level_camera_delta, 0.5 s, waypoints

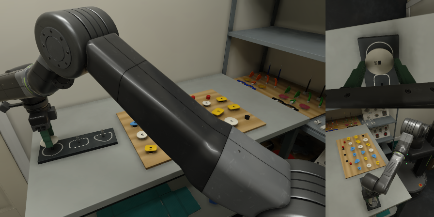R -402 457 564, 0 100 0, -38 0 93, 57. Base. Camera 519, -1 52 85, 100 2 0

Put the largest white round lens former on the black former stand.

R500530500500500500496 B500500500
